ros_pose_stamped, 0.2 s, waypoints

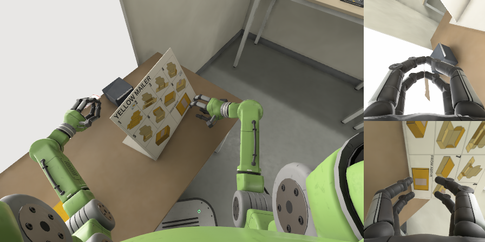R 531 -135 873, 54 59 -60, 34 50 80, 44, tips 18 -30 147, 18 30 146, -18 30 147, -18 -30 147. L 589 299 919, 87 -45 -19, -32 -22 -92, 0, tips 18 7 143, 18 -2 142, -18 -5 143, -18 5 143. Base. Camera 102 -9 1534, 49 -7 -87, -13 -99 0
right_pose: {position: {x: 0.5313, y: -0.1345, z: 0.8727}, orientation: {x: 0.288, y: 0.847, z: 0.410, w: 0.177}}
right_gripper: {position: 0.0441}
right_thumb: {thumb_x: 0.0183, thumb_y: -0.0304, thumb_z: 0.1468}
right_index: {index_x: 0.0184, index_y: 0.0297, index_z: 0.1462}
right_middle: {middle_x: -0.0184, middle_y: 0.0300, middle_z: 0.1466}
right_ring: {ring_x: -0.0184, ring_y: -0.0302, ring_z: 0.1466}
left_pose: {position: {x: 0.5894, y: 0.2989, z: 0.9188}, orientation: {x: -0.510, y: 0.579, z: -0.592, w: 0.233}}
left_gripper: {position: 0.0000}
left_thumb: {thumb_x: 0.0184, thumb_y: 0.0068, thumb_z: 0.1431}
left_index: {index_x: 0.0184, index_y: -0.0024, index_z: 0.1419}
left_middle: {middle_x: -0.0184, middle_y: -0.0046, middle_z: 0.1428}
left_ring: {ring_x: -0.0184, ring_y: 0.0051, ring_z: 0.1430}
base: {forward: 0.0000, left: 0.0000, turn_left: 0.000}

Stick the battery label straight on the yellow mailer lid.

right_pose: {position: {x: 0.5309, y: -0.1347, z: 0.8727}, orientation: {x: 0.288, y: 0.847, z: 0.410, w: 0.177}}
right_gripper: {position: 0.0443}
right_thumb: {thumb_x: 0.0183, thumb_y: -0.0305, thumb_z: 0.1468}
right_index: {index_x: 0.0184, index_y: 0.0294, index_z: 0.1462}
right_middle: {middle_x: -0.0184, middle_y: 0.0303, middle_z: 0.1466}
right_ring: {ring_x: -0.0184, ring_y: -0.0304, ring_z: 0.1467}
left_pose: {position: {x: 0.5890, y: 0.2986, z: 0.9190}, orientation: {x: -0.509, y: 0.579, z: -0.593, w: 0.233}}
left_thumb: {thumb_x: 0.0184, thumb_y: -0.0160, thumb_z: 0.1277}
left_index: {index_x: 0.0184, index_y: 0.0289, index_z: 0.1176}
left_middle: {middle_x: -0.0184, middle_y: 0.0299, middle_z: 0.1162}
left_ring: {ring_x: -0.0184, ring_y: -0.0292, ring_z: 0.1164}
base: {forward: -0.0238, left: 0.0039, turn_left: 0.000}
